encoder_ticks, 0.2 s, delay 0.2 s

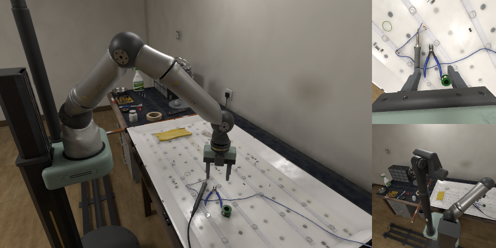R joints 53 43 21 94 -20 46 -81, 480 -342 144, 0 1 -100, 85 -53 0, 61. Torso joints 540. Base. Camera 101 -886 677, 37 82 -44, 91 -41 0
2652,2541,2291,3121,1823,2575,1128,61,540,0,0,2048

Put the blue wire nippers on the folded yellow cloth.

2637,2568,2269,3135,1811,2530,1158,50,540,0,0,2048
